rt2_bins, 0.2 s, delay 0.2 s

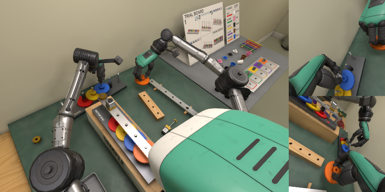R 644 -214 83, 0 5 -100, 18 98 4, 16, tips 15 34 124, 24 64 125, 7 66 125, -10 43 56, -22 42 51. L 725 -29 106, 2 -1 -100, -84 54 -2, 7, tips 15 -32 125, 24 -51 125, 6 -58 126, -10 -42 57, -22 -41 52. Base. Camera 201 189 621, 48 -46 -75, -62 -78 8

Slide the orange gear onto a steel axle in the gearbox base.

0 138 135 127 128 128 128 250 127 126 129 128 128 128 127 129 129 128 128 129 128 128 128 128 128 128 128 128 128 255 128 128 128 128 128 128 128 128 128 128 128 128 128 128 128 128 128 128
